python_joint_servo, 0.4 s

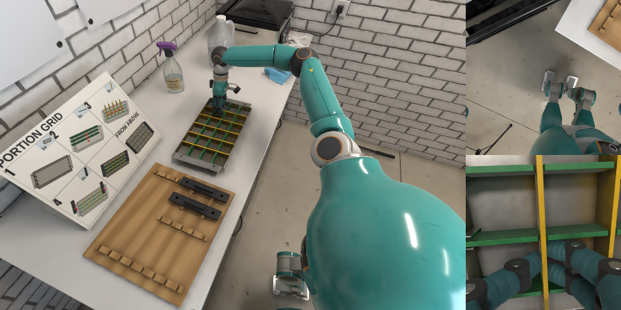R joints 80 107 -65 73 116 -80 -90, 454 -607 29, 1 11 -99, 23 97 11, 0, tips 0 -7 144, 12 7 146, -12 7 146. L joints 168 85 -87 105 -46 115 -15, 367 236 355, 0 0 -100, 19 -98 0, 126, tips 0 75 145, 12 -74 147, -12 -74 147. Torso joints 331. Base. Camera 331 183 730, 5 -62 -79, -99 -10 2
right.servo_j([1.399, 1.867, -1.140, 1.271, 2.021, -1.389, -1.570])
right.gripper.move(0.000)
right.move_thumb(0.000, -0.007, 0.144)
right.move_index(0.012, 0.007, 0.146)
right.move_middle(-0.012, 0.007, 0.146)
left.servo_j([2.928, 1.476, -1.526, 1.834, -0.797, 2.009, -0.260])
left.gripper.move(0.126)
left.move_thumb(0.000, 0.075, 0.145)
left.move_index(0.012, -0.074, 0.147)
left.move_middle(-0.012, -0.074, 0.147)
torso.move(0.331)
base.move(0.000, 0.000, 0.000)

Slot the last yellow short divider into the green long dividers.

right.servo_j([1.399, 1.866, -1.138, 1.269, 2.020, -1.392, -1.570])
right.gripper.move(0.003)
right.move_thumb(0.000, -0.011, 0.145)
right.move_index(0.012, 0.010, 0.146)
right.move_middle(-0.012, 0.010, 0.146)
